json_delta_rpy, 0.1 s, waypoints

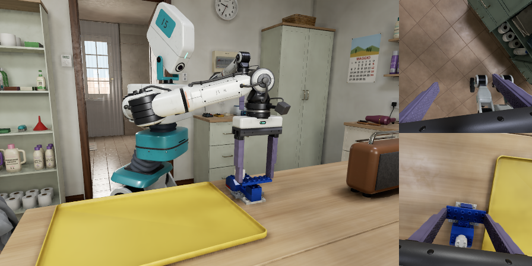R 514 -385 77, 0 0 -100, -78 -63 0, 89. L 368 300 218, 0 -1 -100, 15 -99 1, 128. Base. Camera 570 -1047 315, -31 93 -18, 95 31 1

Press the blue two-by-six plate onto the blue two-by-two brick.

{"right": {"position": {"x": 0.0, "y": 0.2, "z": -0.6}, "grip": 0.61}, "left": {"position": {"x": 0.0, "y": 0.1, "z": 0.0}}, "base": {"forward": 0.6, "left": 0.0, "turn_left": 0.0}}
